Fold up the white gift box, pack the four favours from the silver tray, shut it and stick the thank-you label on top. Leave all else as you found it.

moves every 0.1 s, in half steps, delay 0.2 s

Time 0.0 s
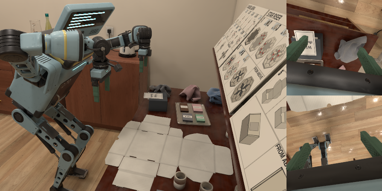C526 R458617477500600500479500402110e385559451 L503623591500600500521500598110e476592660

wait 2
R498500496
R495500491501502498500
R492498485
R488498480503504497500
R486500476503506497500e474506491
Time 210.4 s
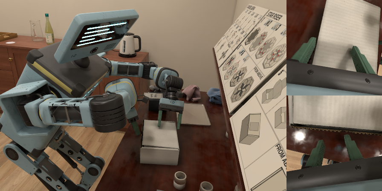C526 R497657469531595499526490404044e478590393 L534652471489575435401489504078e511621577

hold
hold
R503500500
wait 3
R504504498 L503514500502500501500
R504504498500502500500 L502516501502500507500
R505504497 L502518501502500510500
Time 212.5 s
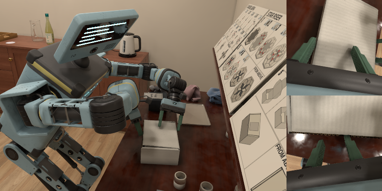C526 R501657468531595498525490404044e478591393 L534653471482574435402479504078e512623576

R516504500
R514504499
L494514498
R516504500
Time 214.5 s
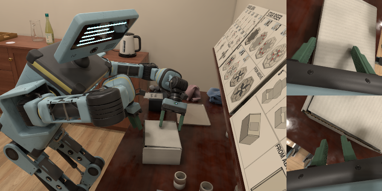C526 R499652469538592499564473428030e476585393 L535654471481574436402478505079e512622575

R503498505485466496500
R505502507485468496500 L504510498
R506508505485470496500
R505510504487472497500
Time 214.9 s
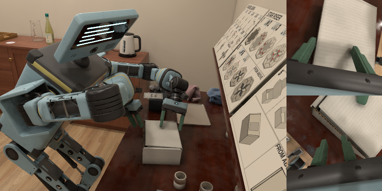C526 R499651470542591499578464449030e476582394 L536654471480574436402478505079e512622575

R505510504487472497500
R505508504487474497500
R505506504487476497500
R503506505488476498500
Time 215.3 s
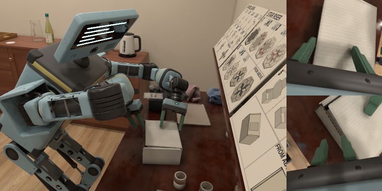C526 R500653471544590499586457471030e477582396 L536654471481574436402478505079e512622574

R503506505491478498500e499492507
R503506503491480498500
R503504503491482498500
R503504503491484498500
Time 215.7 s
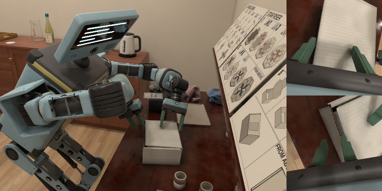C526 R500654472546589500588454489030e477581398 L536654471481574436402478505079e512622575

R502504501494490498500
hold
hold
hold
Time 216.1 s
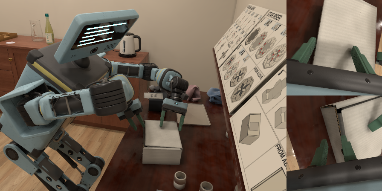C526 R501655472547588500588453500030e477581399 L536654471481574436402478505079e512622575

R500500500500500513500
R500500500501500524500
R500500500501500533500
R498500499502500535500
R498500499500500534500
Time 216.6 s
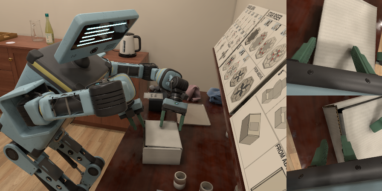C526 R500654473540592500592460500030e477581398 L536654471481574436402479505079e512622575

R500500500500500528500
R502504501500500521500
R501506498500500513500
R501506498
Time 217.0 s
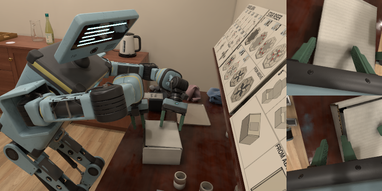C526 R500654472517599500599483500030e478585397 L536654471481574436402478505079e512622575

R498506499e500496503
R497506497
R494506498
R491506498500500503500
